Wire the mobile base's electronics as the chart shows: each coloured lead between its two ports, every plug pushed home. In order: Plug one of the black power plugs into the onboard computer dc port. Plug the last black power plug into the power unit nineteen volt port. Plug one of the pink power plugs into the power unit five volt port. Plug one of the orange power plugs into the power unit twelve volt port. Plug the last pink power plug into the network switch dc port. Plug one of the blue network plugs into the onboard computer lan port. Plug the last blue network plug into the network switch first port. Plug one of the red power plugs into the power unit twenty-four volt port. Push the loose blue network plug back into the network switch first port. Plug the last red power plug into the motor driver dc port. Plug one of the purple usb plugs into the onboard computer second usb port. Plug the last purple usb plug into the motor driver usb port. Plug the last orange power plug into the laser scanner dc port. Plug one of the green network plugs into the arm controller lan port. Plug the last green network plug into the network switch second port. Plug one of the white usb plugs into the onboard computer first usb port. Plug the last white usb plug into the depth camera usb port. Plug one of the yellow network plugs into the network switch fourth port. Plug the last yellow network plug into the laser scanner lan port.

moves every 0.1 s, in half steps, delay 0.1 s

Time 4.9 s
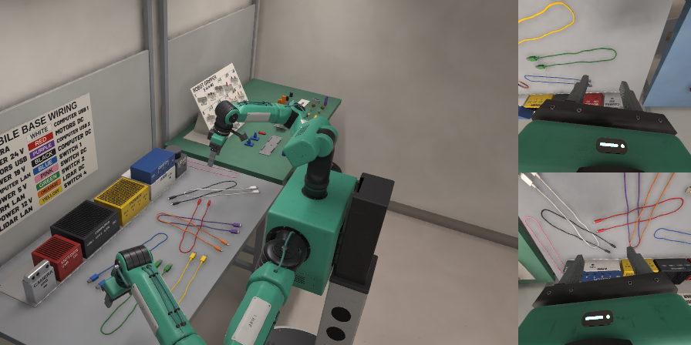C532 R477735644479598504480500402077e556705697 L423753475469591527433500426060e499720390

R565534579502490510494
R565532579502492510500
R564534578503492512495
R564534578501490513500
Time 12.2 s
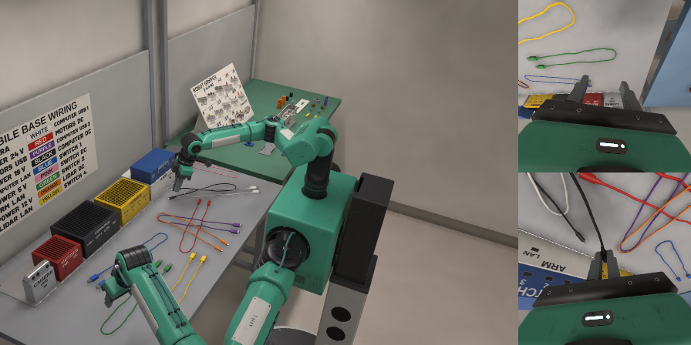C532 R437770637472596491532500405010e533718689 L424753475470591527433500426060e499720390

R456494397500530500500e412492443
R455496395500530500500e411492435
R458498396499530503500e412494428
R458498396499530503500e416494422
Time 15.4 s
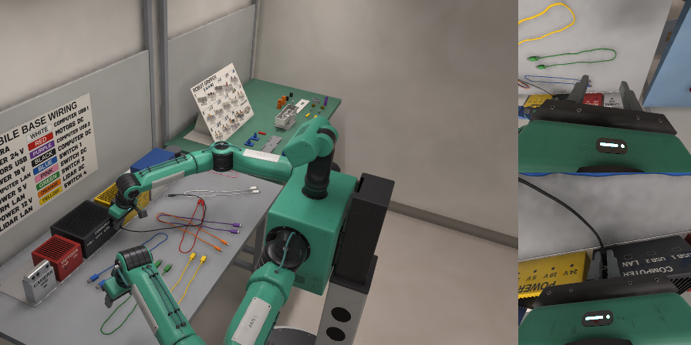C532 R391783587473595512461500408010e484723632 L424753475470591527433500426060e499720390

hold
R500498504502500504500
R507498501501500502500
R509498501
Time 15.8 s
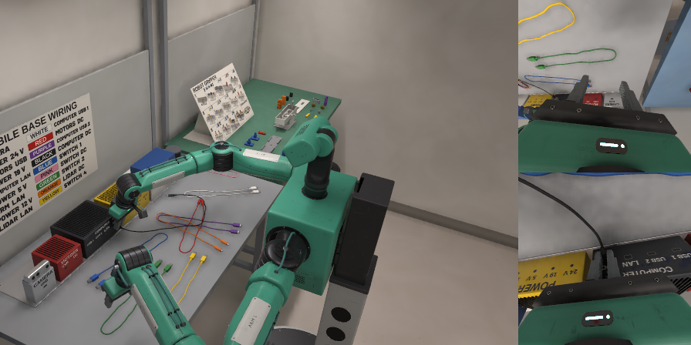C532 R391783587472595512461500408010e485723632 L423753475470591527433500426060e499720390

hold
hold
R509498501499500498515
R509498501499500498503
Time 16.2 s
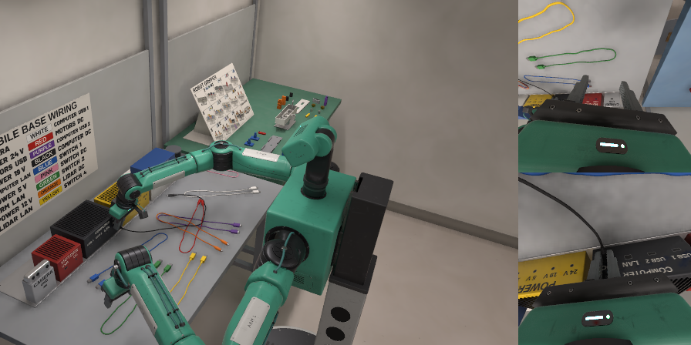C532 R392783587471595512461500408012e485723633 L423753475470591527433500426060e499720390

R505496502500500500496
R503494501
R504490500
R512476497
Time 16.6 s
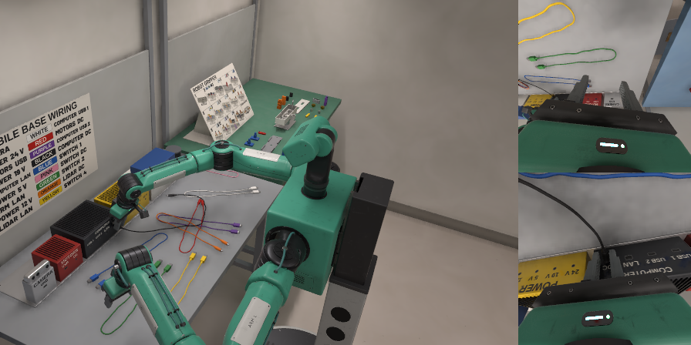C532 R392783587472595512461500408018e485723634 L423753475470591527433500426060e499720390

R520462496e501476508
R533456497e508468520
R543462506500496500505e514478535
R549478536501488502500e528492562
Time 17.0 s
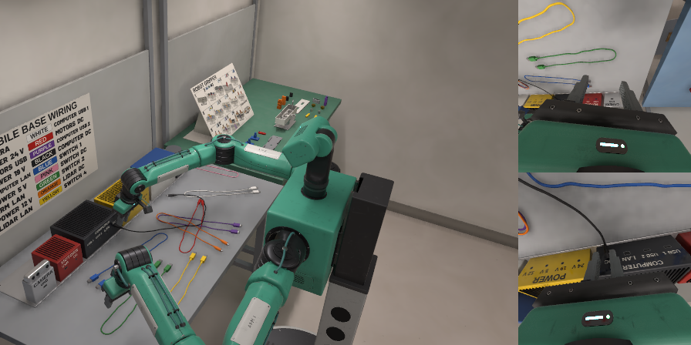C532 R397776587471595512462500408020e486718637 L424753475470591527433500426060e499721390

R548494569501482502500e543500584
R550506590501478502500e553504593
R550508596502476504500e559504592
R550506596500476504500e568504591
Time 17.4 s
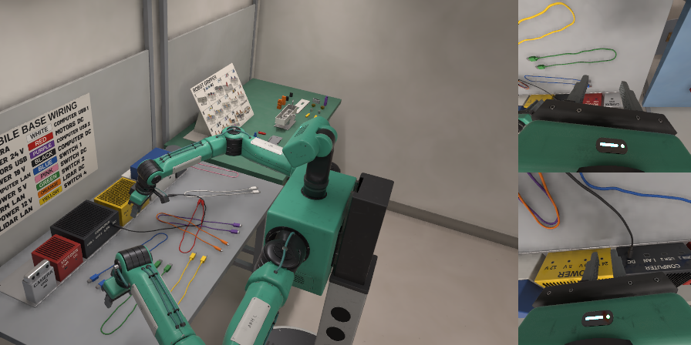C532 R407775601468594509474500403023e494717653 L423753475470591527433500426060e499721390

R553506597500476504504 Le498496501
R553506597500476504500
R552508595502476504503
R550510596501478502500
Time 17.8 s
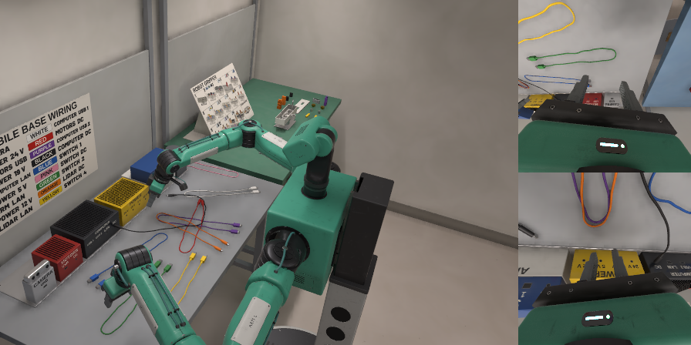C532 R417777621463593503492500400029e510717673 L424753475470591527433500426060e499720390

R549504594499478503503
R550504596500476504500
R550508596500476504500
R548510591500476504500e579506541
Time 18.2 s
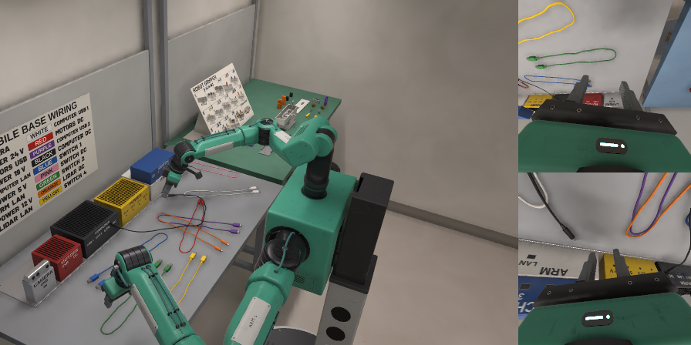C532 R427778641461592496509500400032e528721686 L424753475470591527433500426060e499721390

R544514581500478504500
R535512564499482503500
R523510540499488503504
R512506519
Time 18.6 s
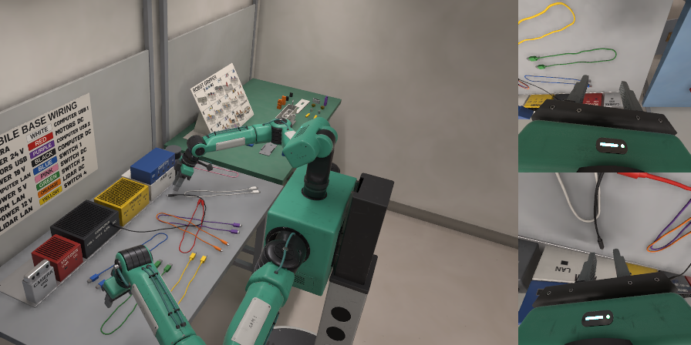C532 R435781657460591490524500403034e544723694 L424753475470591527433500426060e499721390

R505502507500498500497
hold
hold
hold
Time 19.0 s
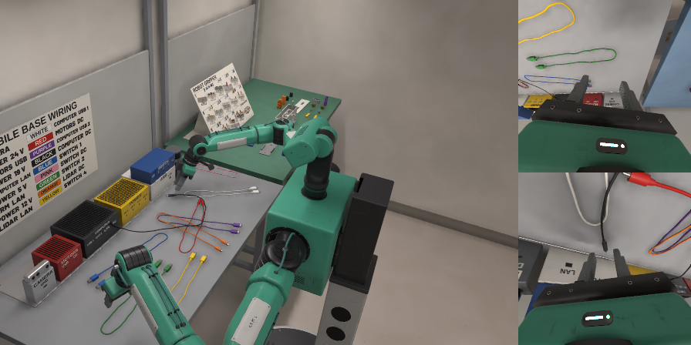C532 R436782658460591489525500403033e546724695 L423753475470591527433500426060e499721390

hold
R495514498500502500495
R485530495500504500492
R481540495
R481538495500502500500
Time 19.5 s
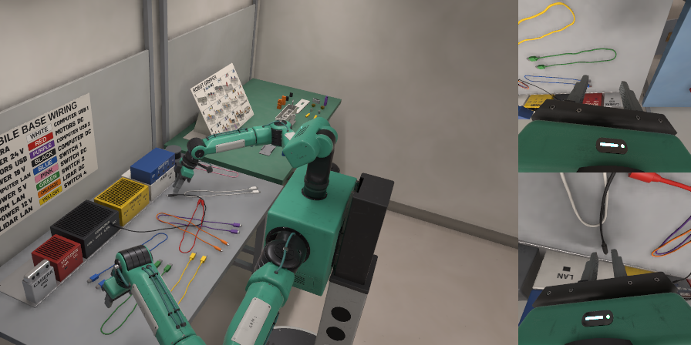C532 R433786658460591490524500403025e544725694 L424753475470591527433500426060e499721390

R485532495
R490522497
R497512499
hold
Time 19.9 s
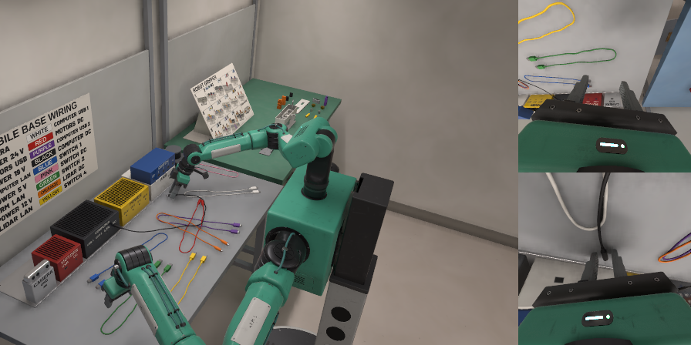C532 R430792657460591490523499403025e540728692 L423753475470591527433500426060e499721390

R503498501
R503498501500500500475
hold
hold
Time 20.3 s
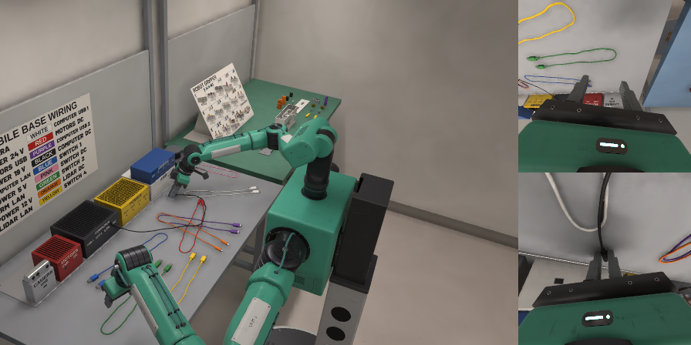C532 R430792657460591490523500403010e540729692 L424753475470591527433500426060e499721390

hold
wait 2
R504476498501502502500e496484500
R510454494501504502500
R532440478500510500500
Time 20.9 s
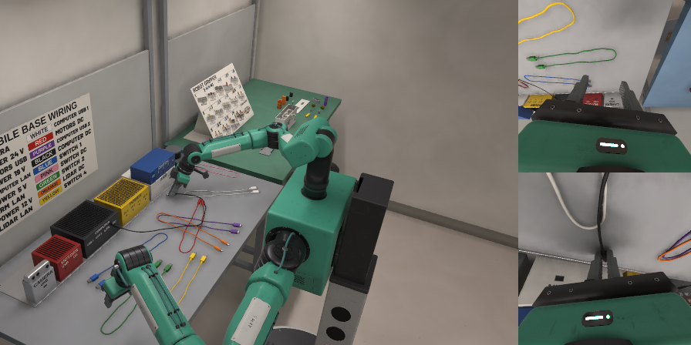C532 R430790657459591491522500403010e540727692 L423753475470591527433500426060e499721390

R552442459500516500500
R565444443500520500500
R564450435500524500500
R541462421500526500500
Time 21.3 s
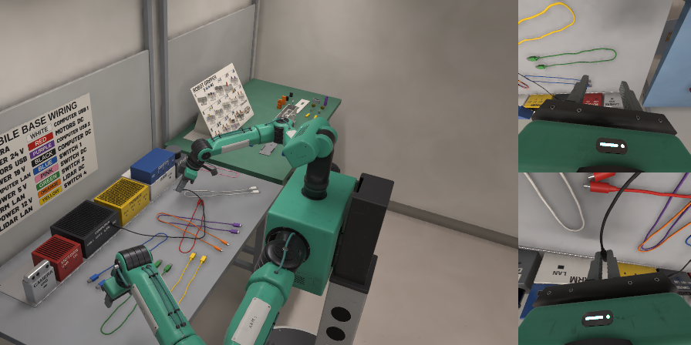C532 R441778648458591496510500401010e545722695 L424753475470591527433500426060e499721390

R512474407500526500500e441482477
R482488397500524500500e414484464
R466496400498522501500
R459500400498522501500
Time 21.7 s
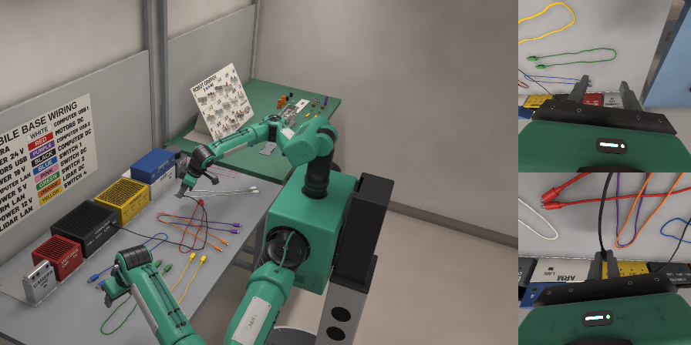C532 R441774626458591505490500401010e531718688 L423753475470591527433500426060e499721390

R458498403501522502500
R448500411501524502500e401498428
R436504429501526502500
R420510463499524503500
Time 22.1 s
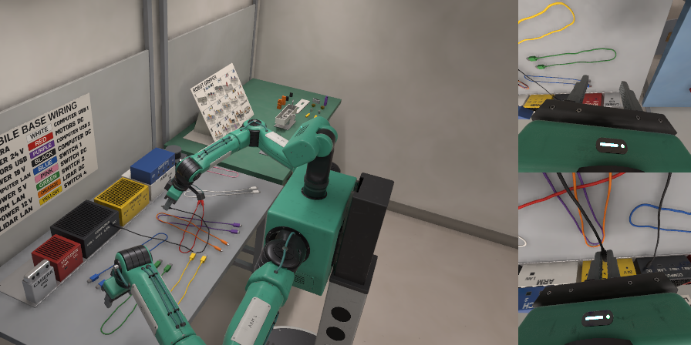C532 R431774609458590511475500403010e515718677 L423753475470591527433500426060e499721390

R412520495499522503500
R419526518498514501500
R436530522500508500500e470518465
R454524521e482512477
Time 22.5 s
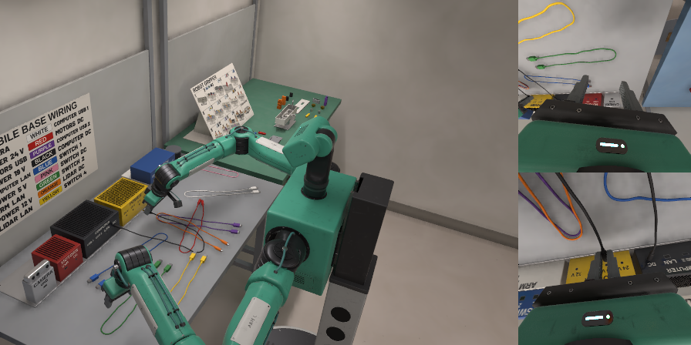C532 R414779607461590516462500408010e503721665 L423753475470591527433500426060e499721390

R467518515e490510487
R486512512e495508493
hold
hold
